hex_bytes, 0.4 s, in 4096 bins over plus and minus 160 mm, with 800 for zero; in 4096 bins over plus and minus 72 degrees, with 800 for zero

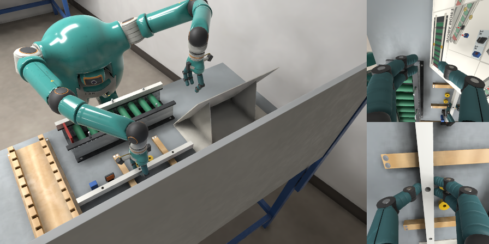R -118 947 587, -3 100 4, -56 -5 83, 17, tips 0 -18 145, 12 16 147, -12 16 147. L 83 800 915, 0 100 1, 55 1 -84, 35, tips 0 27 145, 12 -25 147, -12 -26 147. Base. Camera 984, 4 75 66, 100 -5 0

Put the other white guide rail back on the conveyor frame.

7FF8027F1800800800FF18009587328006E777A8006E9781800800800800800800B87800800800800800800800800800800800800
